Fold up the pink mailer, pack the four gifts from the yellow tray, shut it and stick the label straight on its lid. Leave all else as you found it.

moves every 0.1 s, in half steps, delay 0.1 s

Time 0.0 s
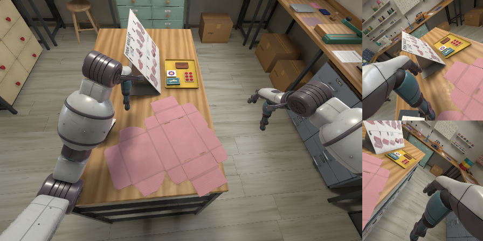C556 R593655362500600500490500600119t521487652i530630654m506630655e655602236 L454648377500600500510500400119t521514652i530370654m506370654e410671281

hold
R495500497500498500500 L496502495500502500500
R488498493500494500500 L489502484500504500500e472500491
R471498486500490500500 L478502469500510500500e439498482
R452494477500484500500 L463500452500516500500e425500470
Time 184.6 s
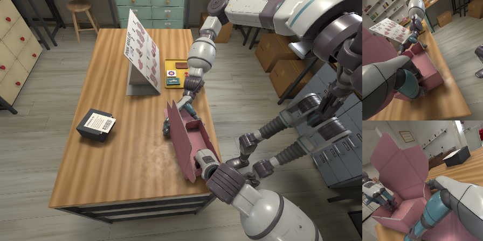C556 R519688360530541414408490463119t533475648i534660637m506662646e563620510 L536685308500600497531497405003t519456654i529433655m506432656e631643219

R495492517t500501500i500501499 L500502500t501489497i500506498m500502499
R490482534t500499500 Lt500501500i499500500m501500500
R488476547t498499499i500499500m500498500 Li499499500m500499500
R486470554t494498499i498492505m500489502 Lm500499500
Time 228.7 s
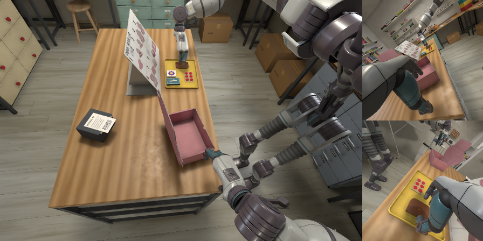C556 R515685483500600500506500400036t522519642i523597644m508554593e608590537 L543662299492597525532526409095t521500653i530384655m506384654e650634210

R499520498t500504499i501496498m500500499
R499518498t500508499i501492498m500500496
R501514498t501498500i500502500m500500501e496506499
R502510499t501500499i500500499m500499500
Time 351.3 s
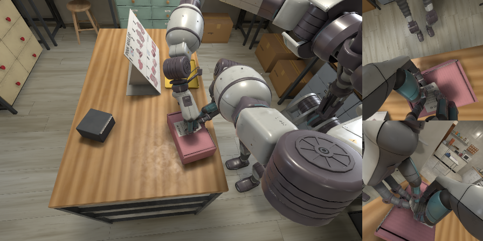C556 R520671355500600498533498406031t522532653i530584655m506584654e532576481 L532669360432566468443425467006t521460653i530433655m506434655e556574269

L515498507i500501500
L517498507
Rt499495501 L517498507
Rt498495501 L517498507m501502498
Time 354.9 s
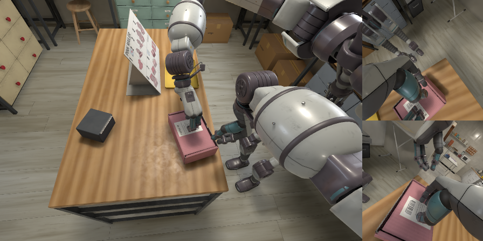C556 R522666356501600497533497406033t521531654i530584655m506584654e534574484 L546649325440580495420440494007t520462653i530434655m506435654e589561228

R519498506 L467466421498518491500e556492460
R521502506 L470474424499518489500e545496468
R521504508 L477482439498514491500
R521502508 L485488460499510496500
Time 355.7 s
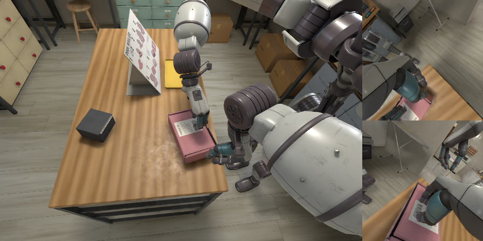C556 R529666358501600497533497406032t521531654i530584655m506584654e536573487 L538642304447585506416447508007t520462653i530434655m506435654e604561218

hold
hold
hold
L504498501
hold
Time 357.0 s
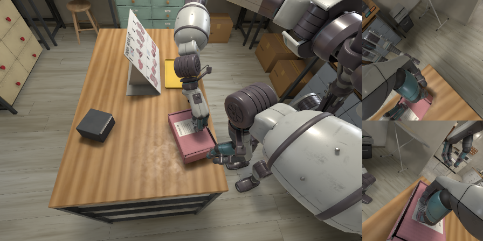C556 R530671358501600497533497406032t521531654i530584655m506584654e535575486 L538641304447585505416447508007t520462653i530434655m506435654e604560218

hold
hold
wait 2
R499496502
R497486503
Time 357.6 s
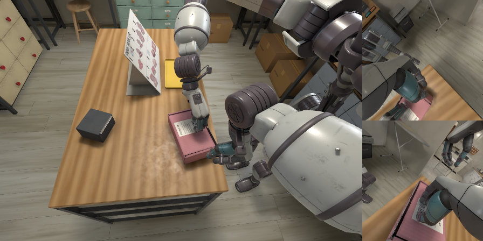C556 R530671358501600498533498406032t522532653i530584655m506584654e535575486 L539641304447585505416447508007t520462653i530434655m506435654e604560218

R489482509 L500500500
R478486516
R472498523
R470506522
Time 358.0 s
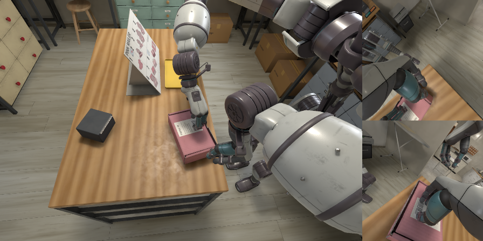C556 R528669360501600498533497406032t521532653i530584655m506584654e536575488 L539641304447585505416447508007t520462653i530434655m506435654e604560218

R481512513
R493514504
R502514501
R500512500 L501500498
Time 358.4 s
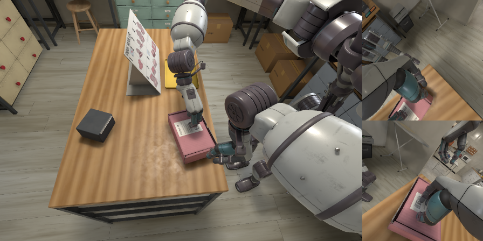C556 R524670363501600497533497406032t521532653i530584655m506584654e537577490 L539641304447585505416447508007t520462653i530434655m506435654e604560218

R499508502
hold
R500508500
R500506500t500499500
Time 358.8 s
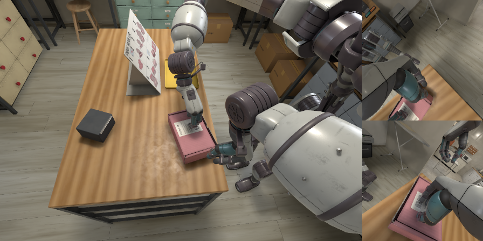C556 R524671363501600498533498406031t521532653i530584655m506584654e537577490 L539641304447585505416447508007t520462653i530434655m506435654e604560218

R500496500
R498486499
R479480494
R458482487
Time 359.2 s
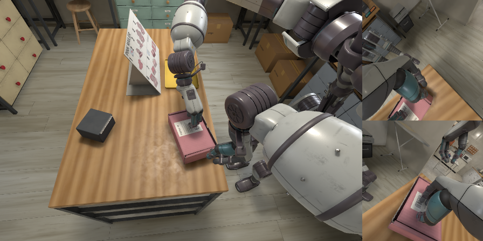C556 R524670363501600498533498406032t521532653i530584655m506584654e537577490 L539642304447585505416447508007t520462653i530434655m506435654e604561218

R443496481
R446506480
R464514487
R485514493
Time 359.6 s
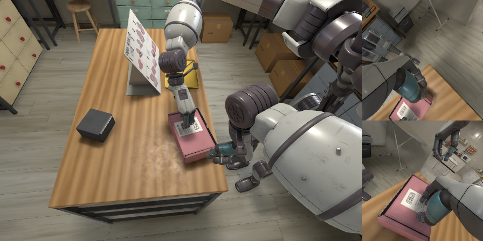C556 R514669360501600498533497406032t521532653i530584655m506584654e534578486 L539641304447585505416447508007t520462653i530434655m506435654e604560218

R500514500
R502512501
R502510501
hold
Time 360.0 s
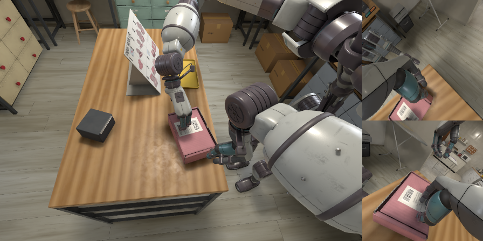C556 R512671359501600498533497406032t521532653i530584655m506584654e533579484 L539641304447585505416447508007t520462653i530434655m506435654e604560218

hold
hold
Rt501500500
hold
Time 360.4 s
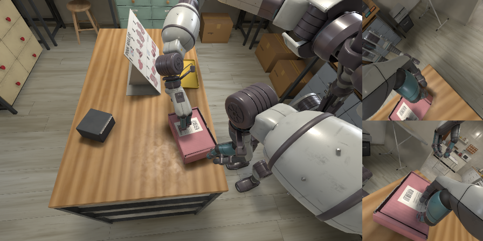C556 R512671359500600498533498406032t521532653i530584655m506584654e533579484 L539641304447585505416447508007t520462653i530434655m506435654e604561218

hold
R500494500
R499478504t502500501i500500499
R495460511
R493452525t499500500
R489448543e525480535
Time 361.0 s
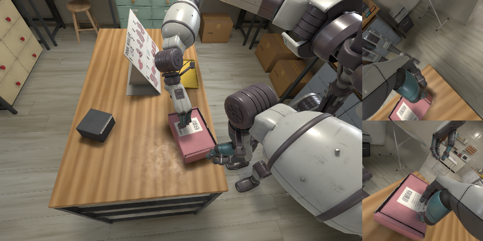C556 R512666361501600498533498406032t522532654i530584654m506584654e534578485 L538641304447585505416447508007t520462653i530434655m506435654e604561218

R485448556e532480545 Le498498501
R481452570i500500501
R480456580
R481466584
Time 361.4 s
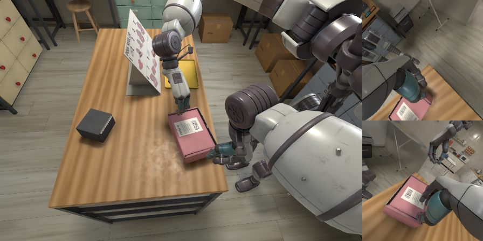C556 R509656372500600497533497406032t521532653i530584655m506584654e541574494 L539641304447585505416447508007t520462653i530434655m506435654e604560218

R484470583
R483474570
R486478554
R491488531e515490513
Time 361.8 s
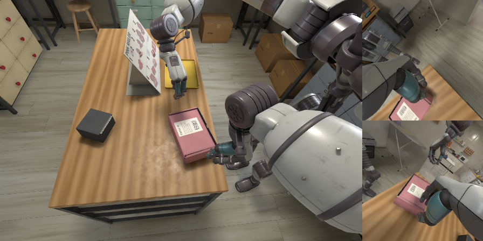C556 R506650388500600497533497406032t521532653i530584655m506584654e551575505 L539641304447585505416447508007t520462653i530434655m506435654e604560218

Re503492503 Le498500501
hold
R502506501
hold
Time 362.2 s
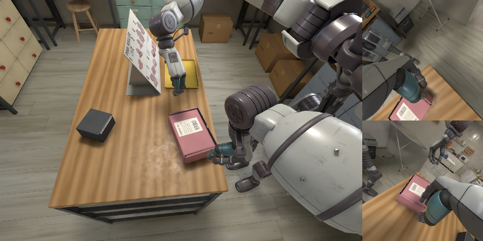C556 R505649390501600497533497406032t521532653i530584655m506584654e552575507 L539642304448585505415447508007t520462653i530434655m506435654e604561218

Lt500503501i500494501m500498501
Lt500520503i501472503m499483504
Lt497548498i501436494m499449501
Lt499563486i500423480m500419486
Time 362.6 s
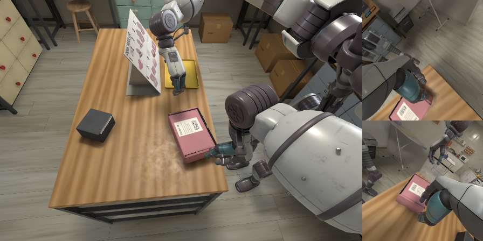C556 R505649390501600497533497406032t521532653i530584655m506584654e552575507 L539641304447585505416447508036t520475656i530414657m505423657e604560218

Lt500555479i499443477m501428476
Lt502535479i499474484m501462479
Lt502517486i500490492
Li500494494m500495494
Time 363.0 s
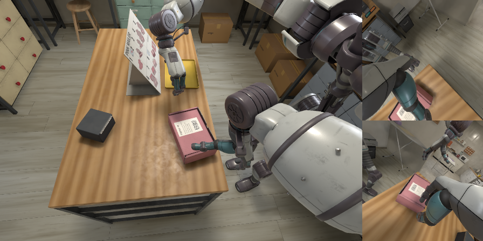C556 R505649390501600497533497406032t521532653i530584655m506584654e552575507 L539641304447585505416447508119t520541634i530346635m506344635e604560218

Li500496496
Lm500497498
L499504504501498498500i500499500
L497508511500496494500
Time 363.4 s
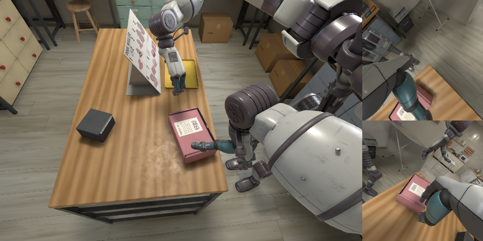C556 R505649390501600497533497406032t521532653i530584655m506584654e552575507 L539641304447585505416447508119t521544630i530341630m506340631e604560218

L490514526502492488500
L485524542501486482500
L481532551502482478500
L482536553503482476500
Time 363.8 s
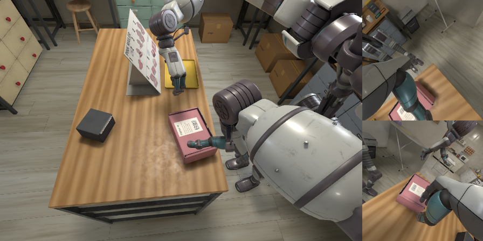C556 R505649390501600498533498406032t521532653i530584655m506584654e552575507 L537645310455589502411455502119t521545630i530340630m506340631e597561222

L482532553503482476500
L485532550504480474500e440520549
L485530552504480474500
L485532556503480476500
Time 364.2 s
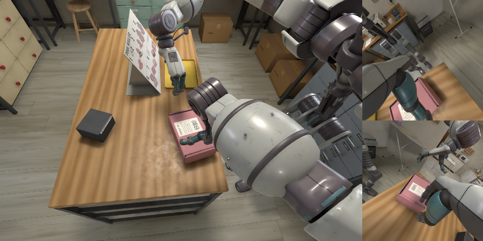C556 R505649390501600498533497406032t521532653i530584655m506584654e552575507 L534652320472596499405472488119t521545630i530340630m506340631e584566232

L483530557505482476500
L481532557505482476500
L480534553505482476500
L483540551503482476500
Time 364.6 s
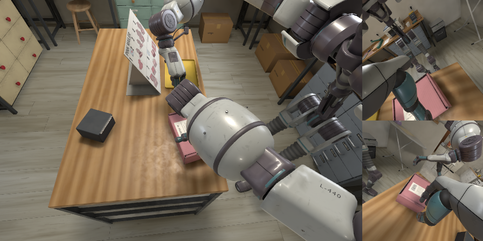C556 R505649390501600498533497406032t521532653i530584655m506584654e552575507 L532658331489599499404489475119t521545630i530340630m506340631e573572242

L487548542504484480500
L493558531
L497558518e485528521
L497546510e491518516
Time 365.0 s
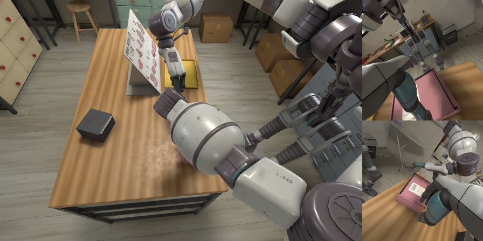C556 R505649390501600498533497406032t521532653i530584655m506584654e552575507 L530669339501600500406501467119t521545630i530340630m506340631e566582250

L498526506
hold
hold
hold
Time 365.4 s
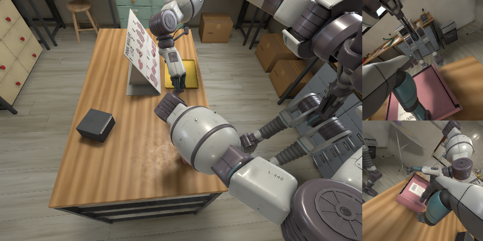C556 R505649390501600498533497406032t521532653i530584655m506584654e552574507 L530674340500600500406500467119t521545630i530340630m506340631e565585252

hold
L500508500
L498518499
L500524500
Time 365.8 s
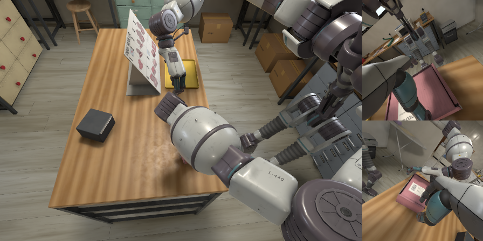C556 R505649390501600497533497406032t521532653i530584655m506584654e552574507 L530674340500600501406500467119t521545630i530340630m506340631e565585252

L500524500
L500524500
L498522499
L498514501
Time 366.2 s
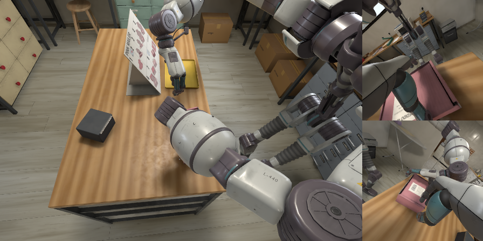C556 R505649390501600498533497406032t521532653i530584655m506584654e552574507 L529679340500600501406500467119t521545630i530340630m506340631e565588253

hold
hold
hold
Lt500498501i500502502m500502502
Lt500494504i500505505m500505505
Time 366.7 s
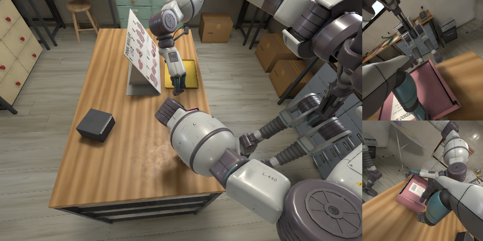C556 R505649390501600497533497406032t521532653i530584655m506584654e552574507 L529680340499600500406499467119t522545630i530340630m506340631e564588253

Li500505505m500505505
Li500506505m500505505
Lt500495505i500506505m500505505
Li500505505m500505505
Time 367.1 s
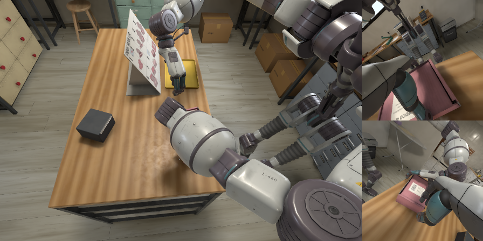C556 R505649390501600497533497406032t521532653i530584655m506584654e552574507 L529680340499600500406499467119t522543631i530346636m506345637e564588253

Lt499500500i500504504m500506504
Li500505504m500506504
Li500506505m500505504
Li500506504m500504504
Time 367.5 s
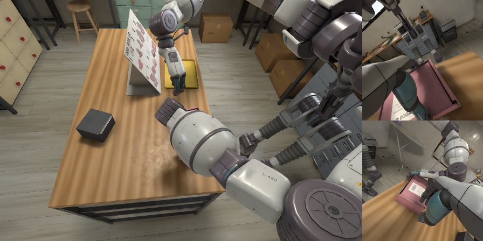C556 R505649390501600497533497406032t521532653i530584655m506584654e552574507 L529680340499600500406499467119t522543632i529352642m506353643e564588253

Lt500500499i500501500m500505504
Lm500506503
Lm500506504
Lt500497502i500504502m500502500
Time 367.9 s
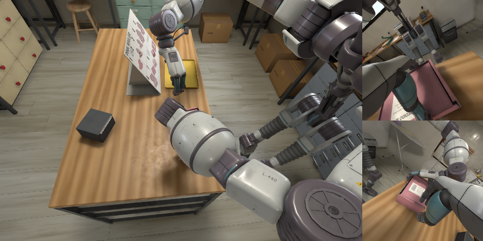C556 R505649390501600497533497406032t521532653i530584655m506584654e552574507 L529680340499600500406500467119t521544630i530354643m506358648e564588253

Lt500492506i500509504m500504500
Lt500486510i500513506m500507501
Li501505503m500505504
Lt500491505i502505503
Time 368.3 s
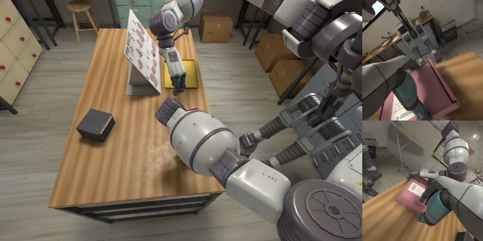C556 R505649390501600497533497406032t521532653i530584655m506584654e552574507 L529680340499600500406499467119t522538635i530361646m506362649e564588253

Lt499493504i503505503m500505503
Li503505503
Li502505503m499504501
Li501505503
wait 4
Lt500496502i500503501m500502500
Lt500499500i500501500m500501500
Lt500500499i500499500m500499500
Lt500500499i500499500m500499500
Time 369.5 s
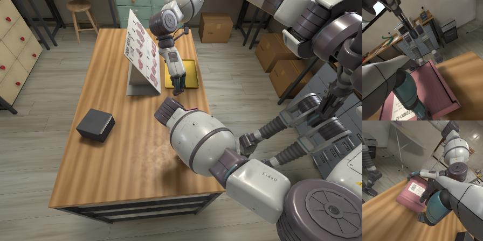C556 R505649390501600497533497406032t521532653i530584655m506584654e552574507 L529680340500600500406500466119t522538635i531358647m506361651e564588253

Lt500501500i500499499m500499499
Lt500501500m500499499
Lt500504497i500496497m500496497
Lt500505496i500491492m500490492
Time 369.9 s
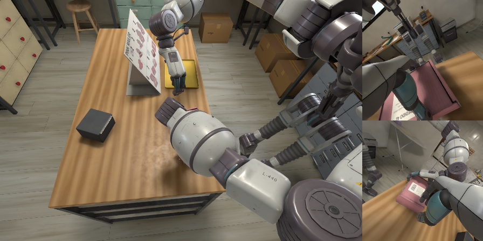C556 R505649390501600497533497406032t521532653i530584655m506584654e552574507 L529680340499600500406499467119t522540633i531356646m506360650e564588253

Lt500505496i499486487m500487488
Li499488488m500487487
Lt500502498m500490489
Li499498497m500493493
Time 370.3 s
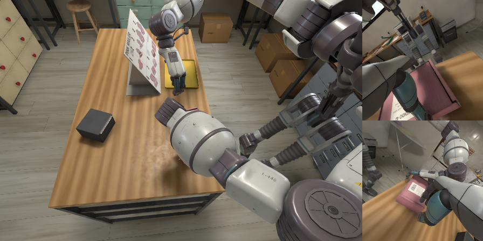C556 R505649390501600497533497406032t521532653i530584655m506584654e552574507 L529680340499600500406500467119t521545629i531342633m506346638e564588253

Lm500497497
Lt500501499
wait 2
R500498500t500497500i500503500m500503500 L501484498
R500496500t500494500i500506500m500506500 L502466499
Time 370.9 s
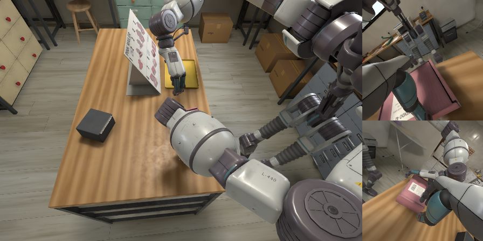C556 R505649390501600497533497406032t521532653i530584655m506584654e552574507 L529680340500600500406500467119t521545629i530340630m506340631e564588253

R499490502t501491500i500509500m500509500 L500456500
R501488502t501490500i500510500m500510500 L500460500t500499500
R501484504t500489500i500511500m500511500 L499448496
R501484504t500489500i500511500m500511500 L503434490
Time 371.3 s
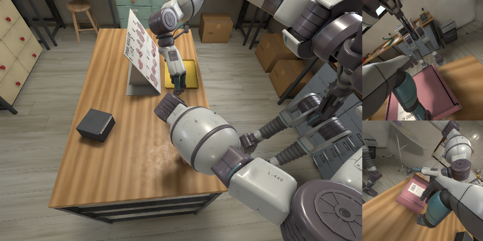C556 R505647391501600497533497406051t521522653i530594655m506594654e553574507 L529673340500600501406500467119t521545630i530340630m506340631e565585252

R501482504t500489500i500511500m500511500 L506428481498500501500
R503484503t500489500i500510499m500510500 L511438470497500503500e521454473
R503484503t500489500i500510499m500510500 L512446452496500505500
R503484503t500489500i500511500m500510500 L516458440498500508500
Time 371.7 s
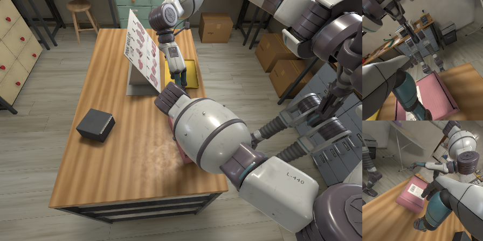C556 R505644391501600497533497406079t521508653i530608655m506608654e554573508 L530660337498600499406498467119t521543631i530340630m506340631e568577248

R501480502t500489500i500511500m500511500 L517460430497500510500
R502484501t500489500i500510500m500511500 L520466427497500510500
R501484502t500490499m500511500 L520464425496500507500
R501484502t500493499i500505500m500508500 L520464427496500507500e557470450
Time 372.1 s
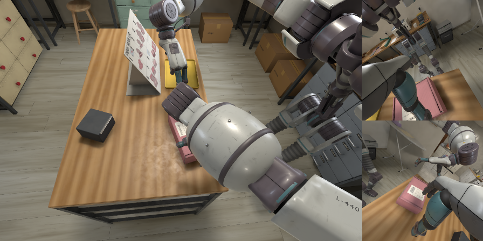C556 R506640392501600497533497406108t521493653i530623655m506622655e555573509 L533652323492600498406491467119t521543631i530340630m506340631e578570237

R501484504i500505499 L519464429495500509500e558472453
R503486503 L518466432495500509500e557474456
R503488503 L516472446496500505500e545482468
R504492501t500499500 L511480462497500503500
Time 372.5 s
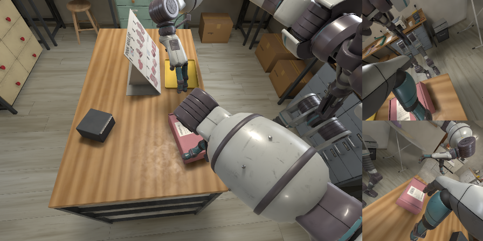C556 R506637393501600497533497406119t521487652i530630654m506630655e556573509 L537644309485599495407484467119t521543631i530340630m506340631e590565227

L503488482
L502502494
hold
hold
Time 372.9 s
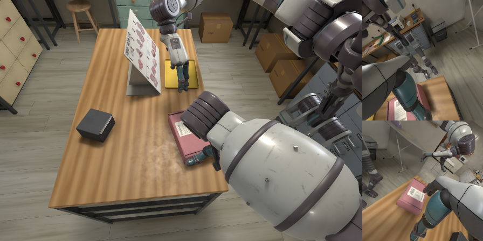C556 R507636393501600498533497406119t521486652i530630653m506630655e556571509 L539642304484598494407483467119t521543631i530340630m506340631e594564224

hold
hold
R500500500
hold
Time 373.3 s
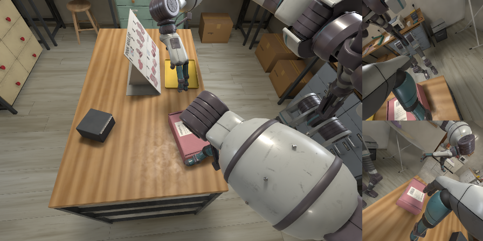C556 R506636393501600497533497406119t521486652i530630653m506630655e556571509 L538642304484598494407483467119t521543631i530340630m506340631e594564224

hold
hold
hold
hold
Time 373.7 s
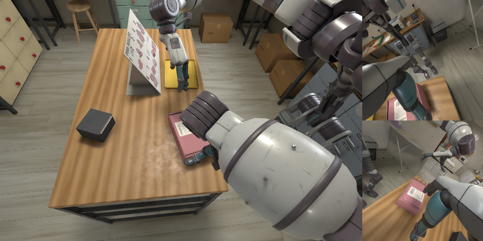C556 R506636393501600497533497406119t521486652i530630653m506630655e556571509 L538642304484598494407483467119t521543631i530340630m506340631e594564224

hold
hold
hold
hold
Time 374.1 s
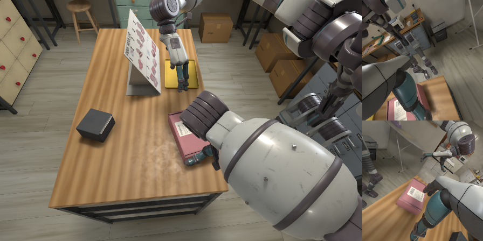C556 R506636393501600497533497406119t521486652i530630653m506630655e556571509 L538642304484598494407483467119t521543631i530340630m506340631e594564224

done
